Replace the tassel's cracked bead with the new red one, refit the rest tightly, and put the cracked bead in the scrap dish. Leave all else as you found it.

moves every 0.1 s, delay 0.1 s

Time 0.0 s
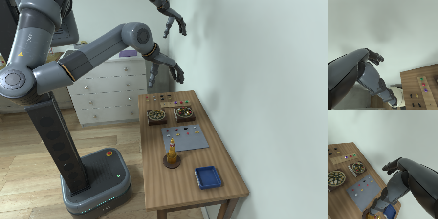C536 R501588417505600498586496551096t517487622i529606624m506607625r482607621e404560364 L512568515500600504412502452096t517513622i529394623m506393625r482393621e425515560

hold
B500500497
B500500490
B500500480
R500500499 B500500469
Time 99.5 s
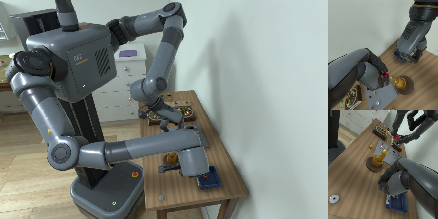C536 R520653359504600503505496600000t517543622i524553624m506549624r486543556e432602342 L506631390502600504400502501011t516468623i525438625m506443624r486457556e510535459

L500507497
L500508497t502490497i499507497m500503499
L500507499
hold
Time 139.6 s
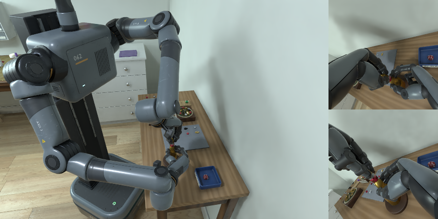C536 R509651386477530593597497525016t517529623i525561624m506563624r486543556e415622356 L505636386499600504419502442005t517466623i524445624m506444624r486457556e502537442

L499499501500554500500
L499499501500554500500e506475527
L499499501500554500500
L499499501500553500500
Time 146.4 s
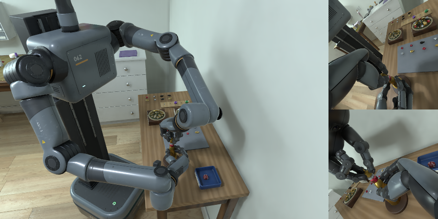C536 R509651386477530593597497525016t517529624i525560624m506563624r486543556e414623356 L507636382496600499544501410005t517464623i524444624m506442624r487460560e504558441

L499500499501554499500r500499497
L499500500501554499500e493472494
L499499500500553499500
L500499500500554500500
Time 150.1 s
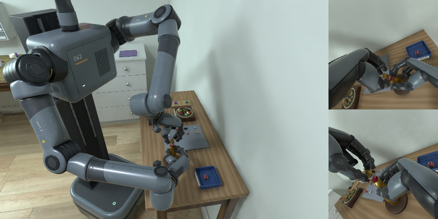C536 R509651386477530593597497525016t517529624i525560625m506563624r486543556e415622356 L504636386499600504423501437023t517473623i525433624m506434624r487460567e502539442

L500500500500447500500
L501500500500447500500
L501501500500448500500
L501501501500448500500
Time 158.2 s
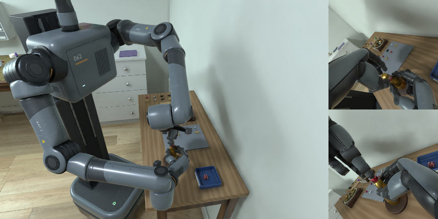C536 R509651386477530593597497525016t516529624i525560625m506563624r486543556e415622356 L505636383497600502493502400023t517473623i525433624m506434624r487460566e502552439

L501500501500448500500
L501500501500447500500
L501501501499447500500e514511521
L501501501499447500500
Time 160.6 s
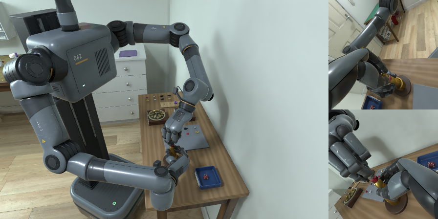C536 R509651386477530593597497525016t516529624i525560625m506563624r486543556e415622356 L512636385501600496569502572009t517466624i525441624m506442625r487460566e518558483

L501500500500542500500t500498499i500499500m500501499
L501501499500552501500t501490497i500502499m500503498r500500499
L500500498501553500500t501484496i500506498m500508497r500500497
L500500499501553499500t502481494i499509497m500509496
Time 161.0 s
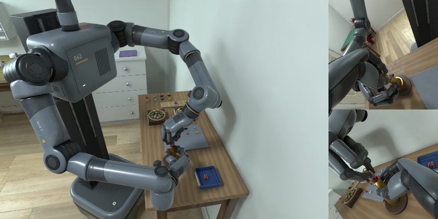C536 R509651386477530593597497525016t517529624i525560624m506562624r486543556e415622356 L511637383498600496599502510006t517465623i525441624m506442624r487460565e515563466

L499499500500554499500t501483494m500509496r500500497
L499500499501553500500r500500497
L500500499501553499500r500500497
L500499499501554499500r500500497
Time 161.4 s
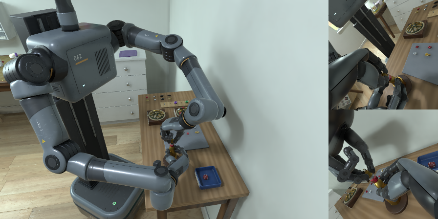C536 R509651386477530593597497525016t517529624i525560624m506562624r486543556e415622356 L508637382496600498576502435004t517464623i524442624m506443624r487460562e507562446

L500499500501554499500e484482474
L499499500500553499500r500499497
L499499500500553499500
L500499500500554499500
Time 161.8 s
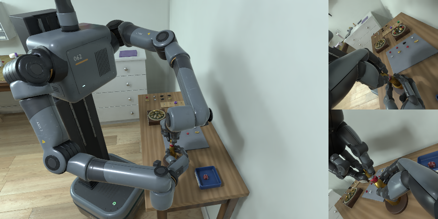C536 R509651386477530593597497525016t517529624i525560625m506562624r486543556e415622356 L505637383496600501505501400005t517464623i524442624m506443624r487459558e502554439

L500499499500554499500r500499499
L500499500500553499500
L500499500500553499500
L500499501500553500500r500499499
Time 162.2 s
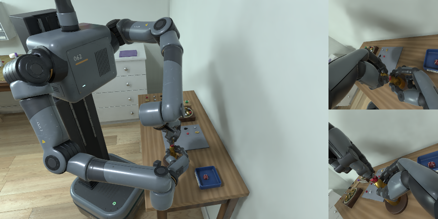C536 R509651386477530593597497525016t517529624i525560625m506562624r486543556e415622356 L504637385499600503431501428005t517464623i524442624m506443624r487458557e502542441

L500499501500553500500
L500499501500553500500e505472522
L500499501500553500500
L499499501500553500500
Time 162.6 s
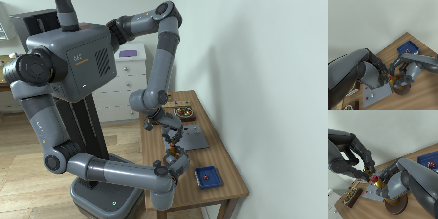C536 R509651386477530593597497525016t517529624i525560625m506562624r486543556e415622356 L505637388502600504400502500004t517464623i524442624m506444624r486457557e505531451

L500499501499552500500
L500499501499552500500
L500499501499549500500e506489533
L500499501499531501500
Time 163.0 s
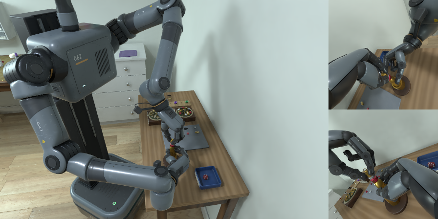C536 R509651386477530593597497525016t517529624i525560625m506562624r486543556e415622356 L508637389505600502429502571004t517463623i524442624m506444624r486457557e509525465

hold
L500499499500501500500t499487495i499507497m500506497
L500499499500500500500t499490497i500506498m500505498
hold
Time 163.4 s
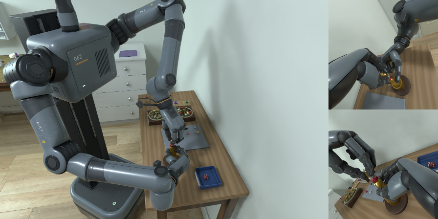C536 R509651386477530593597497525016t517529624i525560625m506562624r486543556e415622356 L508637389504600501436502577005t517464623i525442624m506443624r486457557e509525467

hold
Lt500492497i500504498m500504498
Lt500497499i500501499m500502499
Lt500501500i500499500m500499500
Lt500501500i500499500m500499500
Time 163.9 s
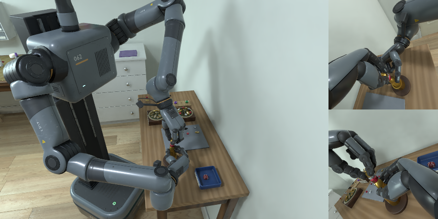C536 R509651386477530593597497525016t517529624i525560625m506562624r486543556e415622356 L508637389504600501436502577007t517465623i525441624m506442624r486457557e509525467

Lt500502500i500498500m500498500
Lt500502500i500498500m500498500
Lt500506500i501494500m500493500r500501502
Lm500492500r500501505
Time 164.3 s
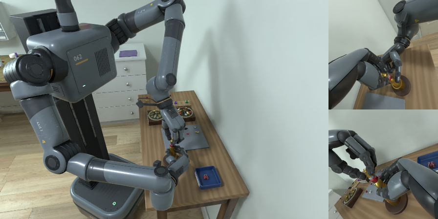C536 R509651386477530593597497525016t517529624i525560625m506562624r486543556e415622356 L508636389504600501436502577013t517468623i525438624m506439624r486458557e509525467

Lm500495500r500502506
Lr500502506
L500500500500496500500r500501505
L500500500500478500500r500500504
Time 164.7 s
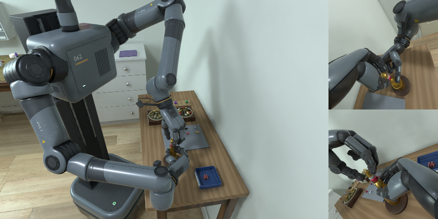C536 R509651386477530593597497525016t517529624i525560625m506562624r486543556e415622356 L508636389504600501434502575022t517472623i525434624m506434624r487460564e509525467

L500500499500459500500
L500500498500450500500
L500500498500449500500e491513465
L500501499501449500500
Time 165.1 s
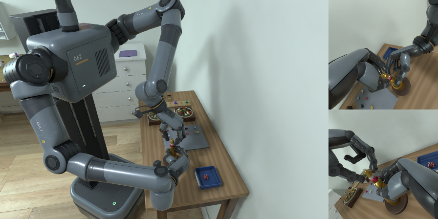C536 R509651386477530593597497525016t517529624i525560625m506562624r486543556e415622356 L506636389502600503401502517022t517472623i525434624m506434624r487459566e506530455

L501500500501449500500
L501500500500449500500
L500500499500449500500
L500501499501449500500
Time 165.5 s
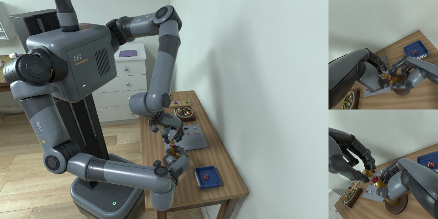C536 R509651386477530593597497525016t517529624i525560625m506562624r486543556e415622356 L504636386499600503418501443022t517472623i525434624m506434624r487459566e503539444

L500501500501449500500
L501500500500450500500
L501500501500450500500
L501501501500450500500
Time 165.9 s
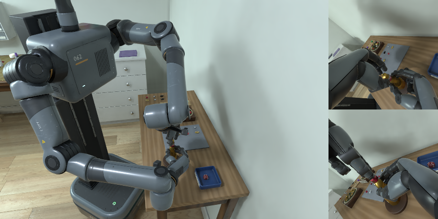C536 R509651386477530593597497525016t517529624i525560625m506562624r486543556e415622356 L505636384497600503482502402022t517472623i525434624m506434624r487459566e502551439

L501501500500450500500
L501500501500449500500
L501500501500453500500
L501500501500471500500
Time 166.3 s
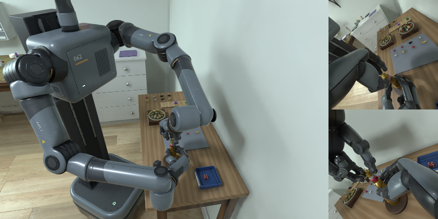C536 R509651386477530593597497525016t517529624i525560625m506562624r486543556e415622356 L507636382496600500554502416022t517472623i525434624m506434624r487459566e504561442

hold
hold
hold
L501500499499502500500t500498500i500501500m500502500
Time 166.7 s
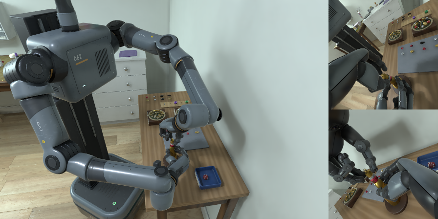C536 R509651386477530593597497525016t517529624i525560625m506562624r486543556e415622356 L507636382496600500561502421022t517472623i525434624m506434624r487459566e505561443

L502500499499504500500t500496500i500503500m500505500
L501500500500503500500
Lt500496500i500503500m500505500
Lt500496500i500504500m500505500
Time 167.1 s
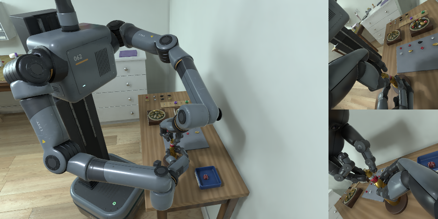C536 R509651386477530593597497525016t517529624i525560625m506562624r486543556e415622356 L507636382496600499559502419014t517468623i525437624m506439624r487459566e505561443

Lm500505500
Lt500501500i500504500m500505500
L500500500500504500500i500504500m500500499
L500500499500521500500i500504500m500499499
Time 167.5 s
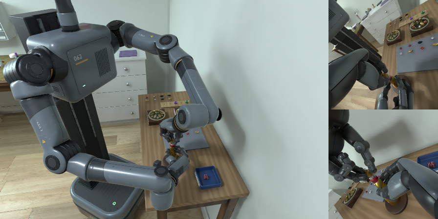C536 R509651386477530593597497525016t517529624i525560625m506562624r486543556e415622356 L507636382496600499557502418010t517468624i525441624m506443625r487459566e504561442

L500500499500540500500i500504500m500499500e491482487
L499500499500549500500t500497500i500501500m500501500
L499500499500550500500t501490497i500504498m500505498r500500498
L500500500500550499500t502484495i500506497m500508497r500500497
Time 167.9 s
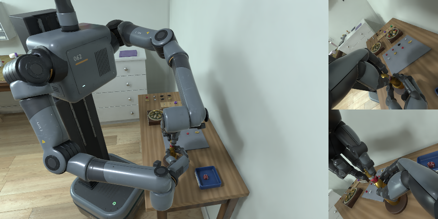C536 R509651386477530593597497525016t517529624i525560624m506562624r486543556e415622356 L505637383496600502493502400009t517467624i524442625m506442624r487459566e501552438

L500500500500551499500t502483494i499508496m500508496
L499499500500550500500i499508497m500508497r500500497
L499499500500550500500r500500497
L500499500500550500500
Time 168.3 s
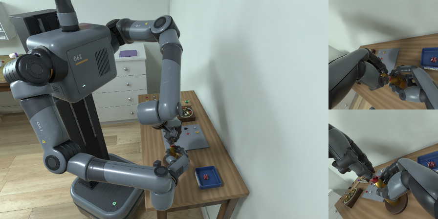C536 R509651386477530593597497525016t517529624i525560624m506562624r486543556e415622356 L504637386499600504425502434006t517465623i524443624m506443624r487459562e502541442

L500499500500550500500m500508496r500500497
L500499501500550500500
L499499501500550500500
L499499501500550500500r500499498
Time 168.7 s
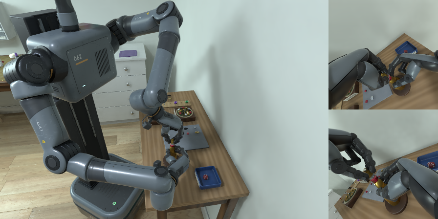C536 R509651386477530593597497525016t517529624i525560624m506562624r486543556e415622356 L506637388502600504400502505006t517465623i524443624m506444624r487459559e506531452

L500499501500549500500
L500499501500549500500e507487533
L501499501499546501500t501485495r500499498
L501499500499529501500
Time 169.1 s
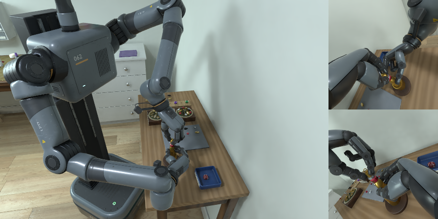C536 R509651386477530593597497525016t517529624i525560624m506562624r486543556e415622356 L508637389504600502430502571006t517465623i524443624m506444624r487458558e509526466

L501499500
Lt500487496i499507498m500506497r500499500
Lt500490497i500506498m500505498
hold
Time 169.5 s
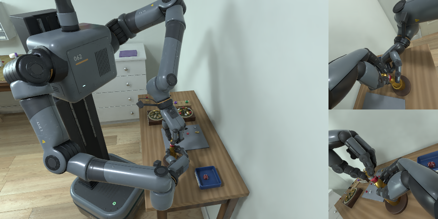C536 R509651386477530593597497525016t517529624i525560624m506562624r486543556e415622356 L509637389504600501436502577006t517465623i524442624m506443624r486457556e509526468

L501499500500500500500
Lt500495499i500503499m500503499
L500499500t500499500i500499500m500500499
Lt500501500m500499500
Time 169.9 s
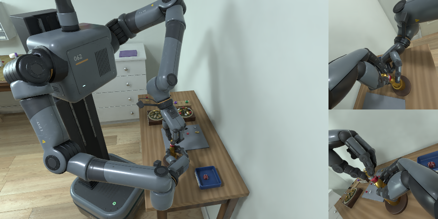C536 R509651386477530593597497525016t517529624i525560624m506562624r486543556e415622356 L509637389504600501436502577008t516466623i525441624m506443624r486457557e509526468

Lt500501500i500498500m500498500
Lt500502500i500498500m500498500
Lt500502500i500497500m500497500
Lt500506500i501494500m500493500r500502504
Lt500504500r500502506
Lr500502507
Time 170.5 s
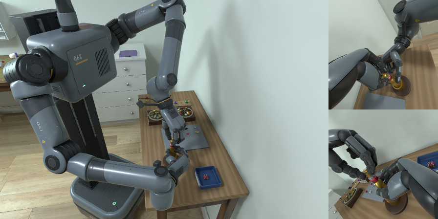C536 R509651386477530593597497525016t517529624i525560624m506562624r486543556e415622356 L509636389504600501436502577018t516471623i525436624m506437624r487458558e509526468

Lr500501505
L500500500500488500500r500501504
L500500499500468500500e496504480
Rt501532488m500483492 L500501499500455500500r500500502
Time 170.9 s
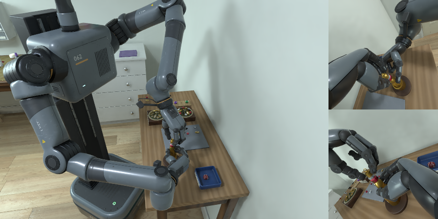C536 R509651386477530593597497525016t517529624i525560624m506562624r486543556e415622356 L508636389504600501426502567022t516472623i525434624m506434624r487460565e509526464

L500500498500450500500t501500500
L500500499501450500500
L500501500501450500500
L500501500500450500500
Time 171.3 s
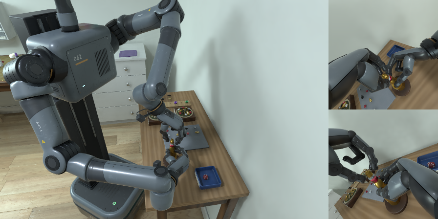C536 R509651386477530593597497525016t516529624i525560624m506562624r486543556e415622356 L506636388501600503400501500022t517472623i525434624m506434624r487460567e506533451

L500501499500450500500e491522473
L501501500501450500500
L501500500501450500500
L500500500500450500500
